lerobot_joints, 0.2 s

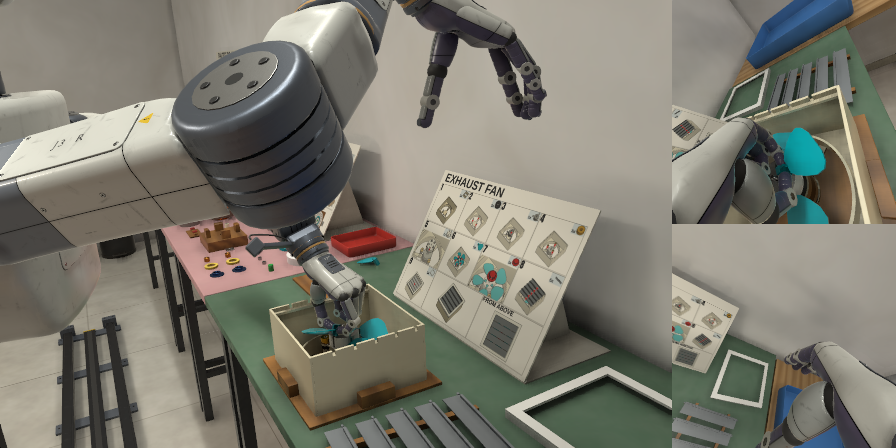R joints 100 29 -65 86 -114 99 -129, 622 -123 1260, 0 0 -100, 100 0 0, 96, tips 15 -12 123, 21 106 124, 4 106 125, -13 107 122, -28 104 102. L joints 80 53 -109 115 56 -30 27, 475 112 880, 1 -8 -100, -62 78 -7, 0, tips 17 -35 106, 19 -55 107, 6 -44 63, -11 -43 56, -22 -42 51. Torso joints 731. Base. Camera 353 -762 1346, 14 95 -29, 98 -17 -8
{"right_j1.pos": 100.0, "right_j2.pos": 28.6, "right_j3.pos": -65.0, "right_j4.pos": 86.5, "right_j5.pos": -114.5, "right_j6.pos": 98.9, "right_j7.pos": -129.3, "right_grip.pos": 100, "right_thumb_x.pos": 15.0, "right_thumb_y.pos": -12.0, "right_thumb_z.pos": 123.1, "right_index_x.pos": 21.1, "right_index_y.pos": 105.6, "right_index_z.pos": 124.2, "right_middle_x.pos": 4.0, "right_middle_y.pos": 106.2, "right_middle_z.pos": 125.3, "right_ring_x.pos": -12.5, "right_ring_y.pos": 106.7, "right_ring_z.pos": 121.6, "right_little_x.pos": -28.1, "right_little_y.pos": 104.4, "right_little_z.pos": 102.2, "left_j1.pos": 80.0, "left_j2.pos": 52.6, "left_j3.pos": -108.6, "left_j4.pos": 115.1, "left_j5.pos": 56.4, "left_j6.pos": -29.6, "left_j7.pos": 27.0, "left_grip.pos": 0, "left_thumb_x.pos": 17.3, "left_thumb_y.pos": -34.6, "left_thumb_z.pos": 106.0, "left_index_x.pos": 19.1, "left_index_y.pos": -54.5, "left_index_z.pos": 107.4, "left_middle_x.pos": 6.2, "left_middle_y.pos": -44.4, "left_middle_z.pos": 63.0, "left_ring_x.pos": -10.5, "left_ring_y.pos": -42.6, "left_ring_z.pos": 55.8, "left_little_x.pos": -22.1, "left_little_y.pos": -42.0, "left_little_z.pos": 51.3, "t1.pos": 730.7, "forward.pos": 0.0, "left.pos": 0.0, "turn_left.pos": 0.0}

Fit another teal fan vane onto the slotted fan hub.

{"right_j1.pos": 100.0, "right_j2.pos": 28.6, "right_j3.pos": -65.0, "right_j4.pos": 86.4, "right_j5.pos": -114.4, "right_j6.pos": 98.9, "right_j7.pos": -129.4, "right_grip.pos": 100, "right_thumb_x.pos": 14.9, "right_thumb_y.pos": -11.9, "right_thumb_z.pos": 123.1, "right_index_x.pos": 21.1, "right_index_y.pos": 105.6, "right_index_z.pos": 124.3, "right_middle_x.pos": 3.9, "right_middle_y.pos": 106.2, "right_middle_z.pos": 125.3, "right_ring_x.pos": -12.6, "right_ring_y.pos": 106.7, "right_ring_z.pos": 121.6, "right_little_x.pos": -28.2, "right_little_y.pos": 104.3, "right_little_z.pos": 102.2, "left_j1.pos": 80.3, "left_j2.pos": 52.8, "left_j3.pos": -108.6, "left_j4.pos": 115.5, "left_j5.pos": 56.8, "left_j6.pos": -29.9, "left_j7.pos": 26.9, "left_grip.pos": 0, "left_thumb_x.pos": 18.6, "left_thumb_y.pos": -38.4, "left_thumb_z.pos": 103.9, "left_index_x.pos": 20.0, "left_index_y.pos": -49.8, "left_index_z.pos": 105.0, "left_middle_x.pos": 6.2, "left_middle_y.pos": -44.5, "left_middle_z.pos": 63.0, "left_ring_x.pos": -10.8, "left_ring_y.pos": -42.9, "left_ring_z.pos": 55.5, "left_little_x.pos": -21.7, "left_little_y.pos": -42.0, "left_little_z.pos": 51.2, "t1.pos": 730.6, "forward.pos": 0.0, "left.pos": 0.0, "turn_left.pos": 0.0}
